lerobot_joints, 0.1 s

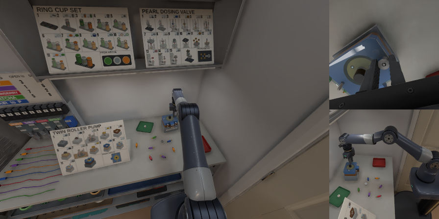R joints 9 71 27 0 82 1, 714 -106 134, -1 0 -100, -18 -98 1, 20. Torso joints 586. Base. Camera 25 136 774, 77 -16 -62, -20 -98 0
{"j1.pos": 9.1, "j2.pos": 71.4, "j3.pos": 26.9, "j4.pos": -0.3, "j5.pos": 82.2, "j6.pos": 1.1, "grip.pos": 18, "t1.pos": 585.8, "forward.pos": 0.0, "left.pos": 0.0, "turn_left.pos": 0.0}

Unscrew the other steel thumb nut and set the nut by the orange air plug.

{"j1.pos": 9.1, "j2.pos": 71.7, "j3.pos": 26.2, "j4.pos": -0.3, "j5.pos": 82.5, "j6.pos": -28.4, "grip.pos": 9, "t1.pos": 585.8, "forward.pos": 0.1, "left.pos": -0.1, "turn_left.pos": 0.0}
